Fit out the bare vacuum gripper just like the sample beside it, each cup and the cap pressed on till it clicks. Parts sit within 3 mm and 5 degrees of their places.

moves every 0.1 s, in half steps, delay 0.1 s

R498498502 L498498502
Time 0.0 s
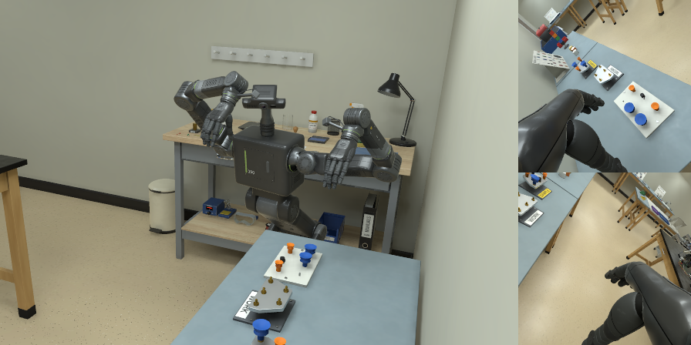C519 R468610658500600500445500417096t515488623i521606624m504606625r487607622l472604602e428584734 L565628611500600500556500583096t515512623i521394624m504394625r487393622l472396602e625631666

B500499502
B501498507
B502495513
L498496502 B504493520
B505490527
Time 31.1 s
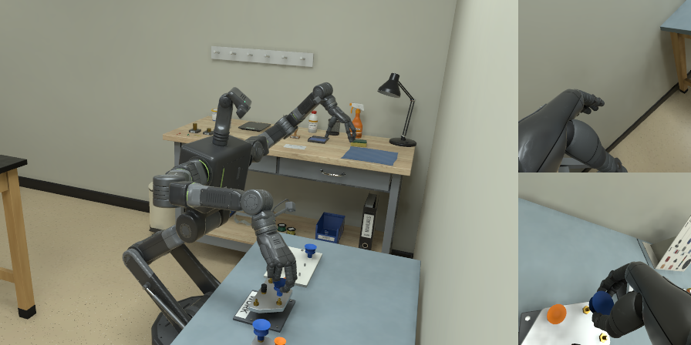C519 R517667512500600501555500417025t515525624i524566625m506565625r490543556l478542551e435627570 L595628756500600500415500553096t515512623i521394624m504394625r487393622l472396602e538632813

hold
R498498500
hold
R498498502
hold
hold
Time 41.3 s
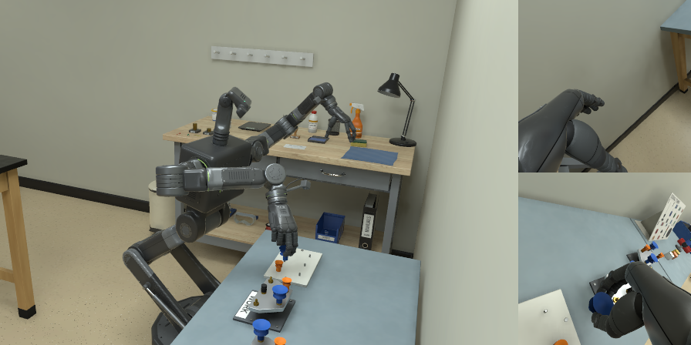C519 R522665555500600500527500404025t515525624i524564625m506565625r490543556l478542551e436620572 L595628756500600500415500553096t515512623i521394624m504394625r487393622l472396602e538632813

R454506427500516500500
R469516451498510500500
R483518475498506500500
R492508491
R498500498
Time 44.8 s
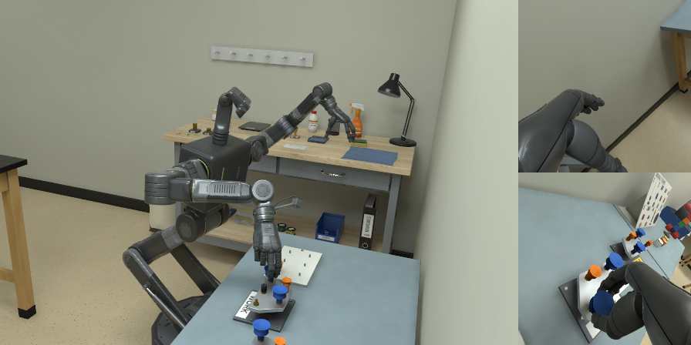C519 R513673539501600499515499401027t515524624i524566625m505565624r490543556l478542551e429626571 L595628756500600500415500553096t515512623i521394624m504394625r487393622l472396602e538632813

R498488500
Re498490502
hold
hold
hold
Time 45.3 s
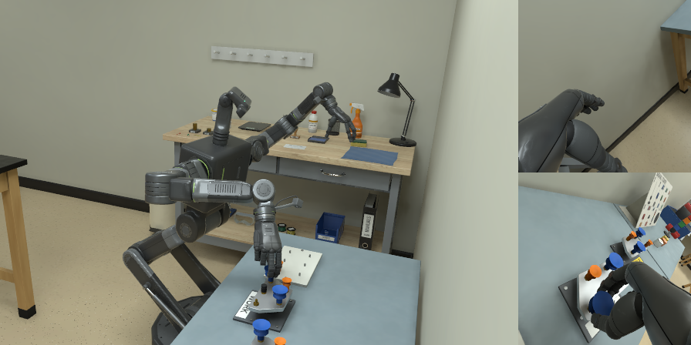C519 R513672539500600500515500401027t516523624i524566626m505565625r490543556l478542551e429625571 L595628756500600500415500553096t515512623i521394624m504394625r487393622l472396602e538631814

R500494500t501517496i499491498m500493498
R500496500t500501500i500500501m500499500
R498498500t500499500i500501500m500501500
Rt500499500i500502500m500502500
R498498500t500499499i500502499m500502499
Rt500499499i500503499m500503499
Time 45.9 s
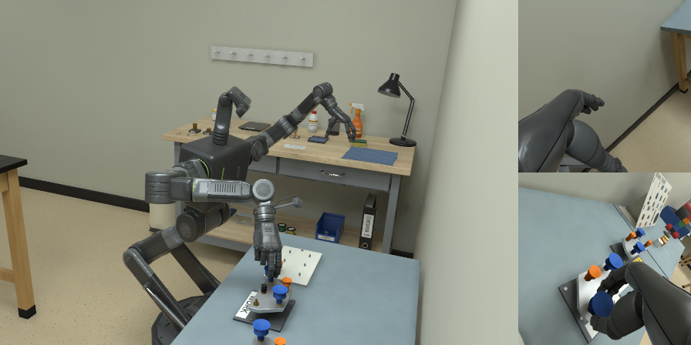C519 R513672539501600499515499401032t515520625i524568626m505567625r490543556l478542551e429625571 L595628756500600500415500553096t515512623i521394624m504394625r487393622l472396602e538631814

R498496500t500494500i500509500m500508500r500500503l501498502
R498492500t500489500i500512500m501512501r500499504l500499502
R498480500t500493500r500498507l500499504
R499466504t500503500i500499500m501500500r500498508l501498507
R504458520500496500500t500514499i499492499m500493499r500499505
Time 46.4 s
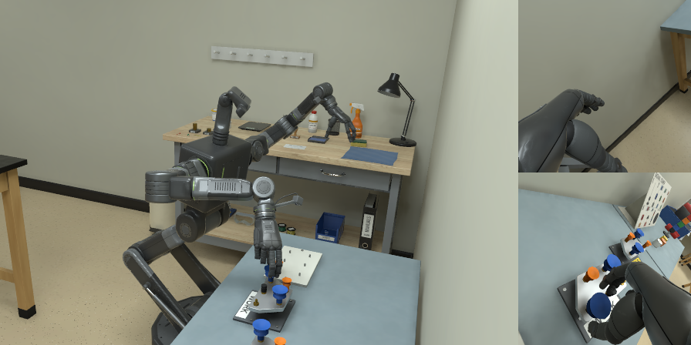C519 R513669538500600500514500401053t515511624i524580625m506579625r490541562l478541554e429624571 L595628756500600500415500553096t515512623i521394624m504394625r487393622l472396602e538631814

R508462543500490500500t500504500i500498500m500498500r500500503
R516482574500484500500t500503500i500498500m500499500
R522504596500480500500t501512498i500493499m500494499r500500498l500501499
R523526606500478502500t500500501i500499500m500498500r499500500l500500501e513492502
R523542604502478502500l500500501e518494501
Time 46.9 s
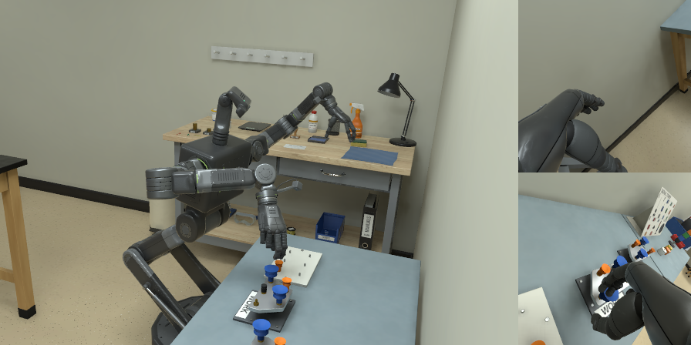C519 R516665555501600499526499403030t516526623i523570625m506572625r490540565l479539559e430622572 L595628756500600500415500553096t515512623i521394624m504394625r487393622l472396602e538631814

R519554594502480500500t499494501m500503501r500500501e522500500
R516558576502484500500
R509556551502490500500
R505544526502494500500
R499524508
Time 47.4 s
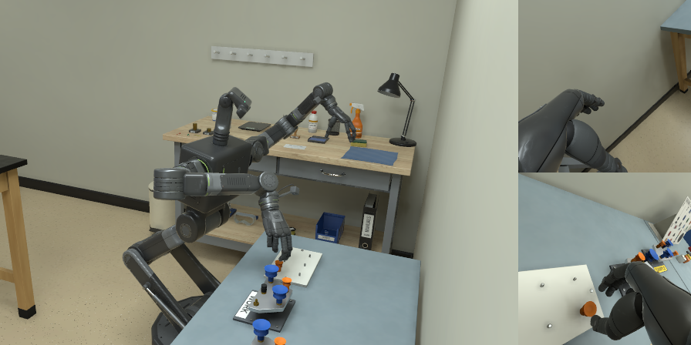C519 R521678574500600500539500408039t515520624i524574625m506574625r490540566l478539560e435622572 L595628756500600500415500553096t515512623i521394624m504394625r487393622l472396602e538632813

R498508500
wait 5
R498498498
hold
hold
hold
R498508498
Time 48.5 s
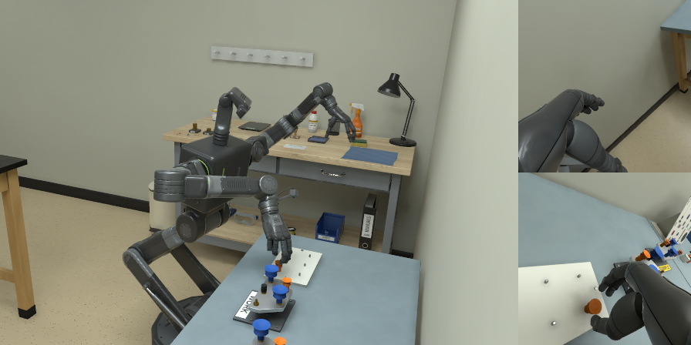C519 R521681574500600501540500408039t515520624i524574625m506574625r490540566l478539560e436623571 L595628756500600500415500553096t515512623i521394624m504394625r487393622l472396602e538632813

R498518498
R498524500
R500522500t500504500i500497500m500497500
R500518500t500506500i500495500m500495500
R498512498t500506500i500495500m500495500
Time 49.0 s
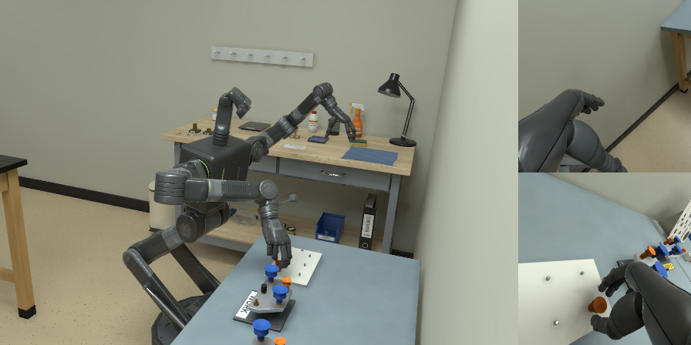C519 R521685574500600501540501408035t515522624i524572625m506572625r490540566l478539560e436625571 L595628756500600500415500553096t515512623i521394624m504394625r487393622l472396602e538632813

R498506498t500505500i500495500m500495500
Rt500504500i500495500m500495500
Rt500504500i500495500m500495500
Rt500504500i500495500m500495500
Rt500504500i500495500m500495500
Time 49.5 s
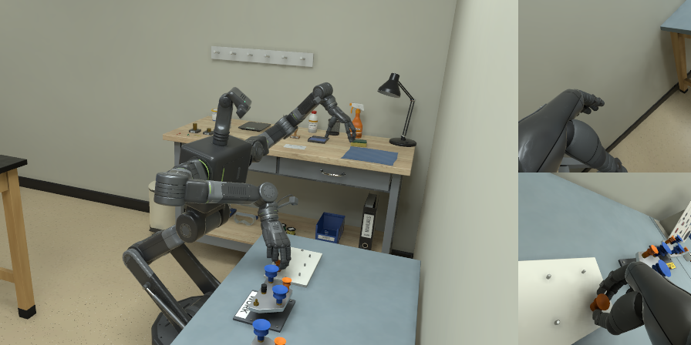C519 R521687574500600500540500408020t515529625i524564625m506564626r490540566l478539560e437626571 L595628756500600500415500553096t515512623i521394624m504394625r487393622l472396602e538632813

Rt500499500i500499500m500495500
Rm500497500
R498492500t501507498i500497499m500499499l500500499
R498480500t501513497i499495499m500498498r500500497l501500497
R497462496t500508498i499497499m500499499
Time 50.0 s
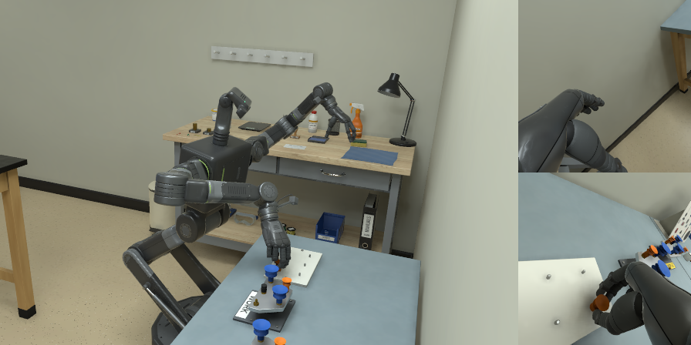C519 R521686574500600501540501408017t515530624i524562625m506561626r490540566l478539559e436626571 L595628756500600500415500553096t515512623i521394624m504394625r487393622l472396602e538632813

R496444491i499496499m500497499r500500497l501500497
R491430475t500507498i499495498r500500497l500500498e477476506
R482422448t501508498m500496498r500500497l500500498
R474424423r500500497l500501498
R469436406r500500497l501501498
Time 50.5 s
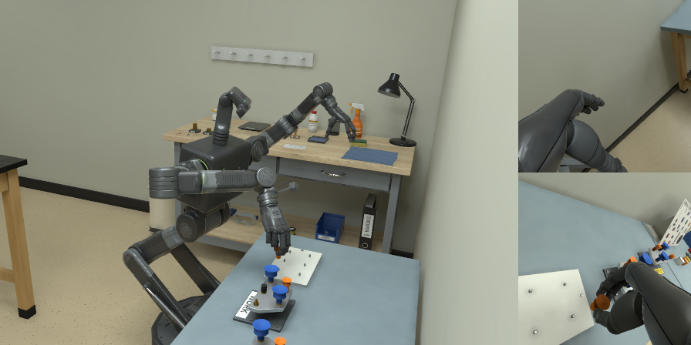C519 R519670567500600500540500408015t515531624i523561625m506560625r490540561l479539555e432622572 L595628756500600500415500553096t515512623i521394624m504394625r487393622l472396602e538631814

R469448398t501509498i500495499l501501498
R468458392t501510498r500501498l500501498
R465468388t501511497m500496499r500501498
R463478387i499494499l500501499
R465488388i499494498m500495498r499501499l500501499e490508500
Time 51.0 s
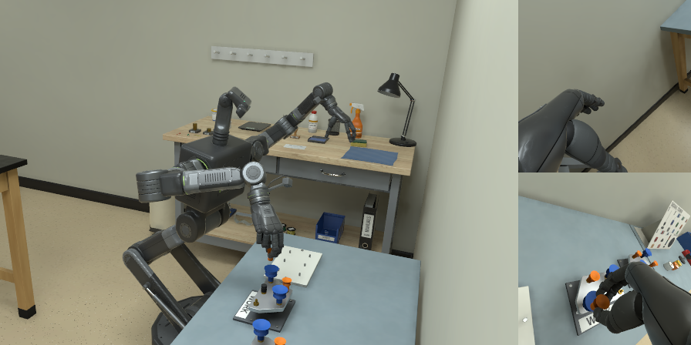C519 R511659540500600501540501408013t515532624i524561625m506560625r490541557l479541552e423624572 L595628756500600500415500553096t515512623i521394624m504394625r487393622l472396602e538632813

R465498388e496502501
R466516394
R471536406r500501499
R479546429
R487548460
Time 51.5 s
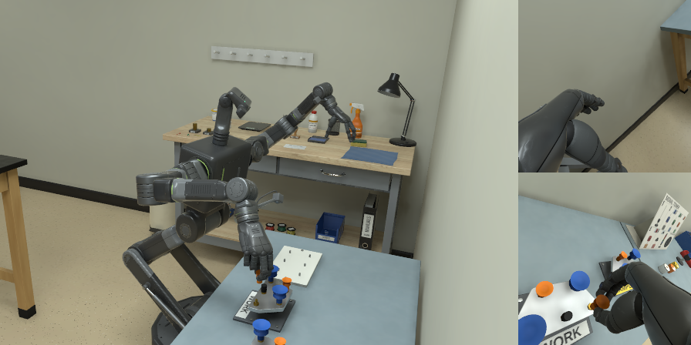C519 R503663514500600501540501408013t515532624i524561625m506560625r490542556l478542551e423626572 L595628756500600500415500553096t515512623i521394624m504394625r487393622l472396602e538632813

R495534485
R498518498
hold
hold
hold
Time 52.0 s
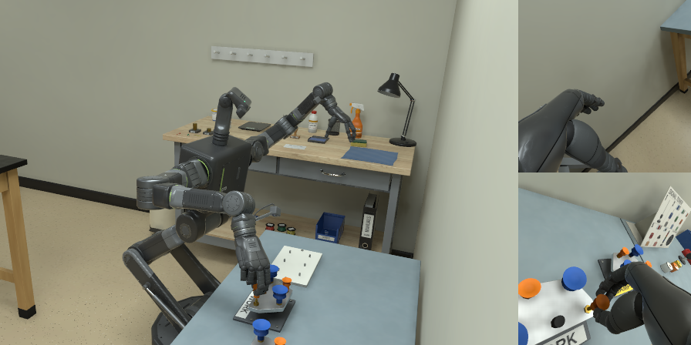C519 R502669510500600501540500408014t515531624i524561625m506560625r490542556l478542551e423629571 L595628756500600500415500553096t515512623i521394624m504394625r487393622l472396602e538632813

hold
hold
hold
R500496502
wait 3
R498504502
R498510502
R496514503
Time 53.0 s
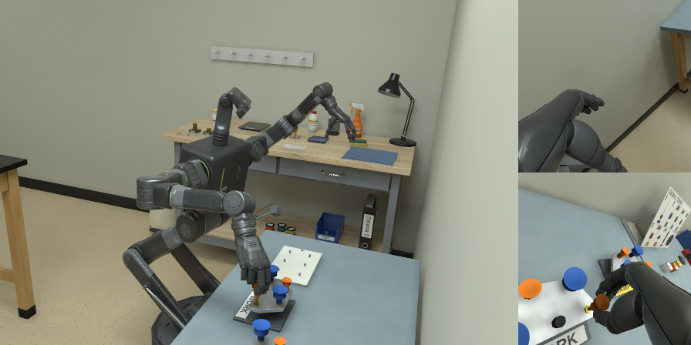C519 R502669511500600500540500408015t515531624i524562625m506560625r490542556l478542551e423629571 L595628756500600500415500553096t515512623i521394624m504394625r487393622l472396602e538632813

R498512502
R498508500m500496499r500501500
R500506500
R500504500
hold
